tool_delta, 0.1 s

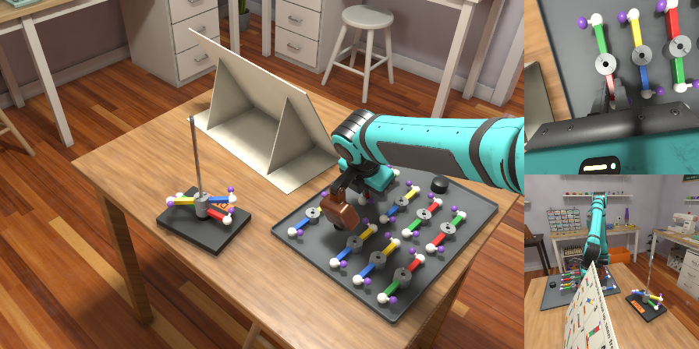R 245 735 766, 28 92 27, 70 0 -72, 11. Camera 1524, 0 66 75, 100 0 0

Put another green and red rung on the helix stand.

R506499460500500500489
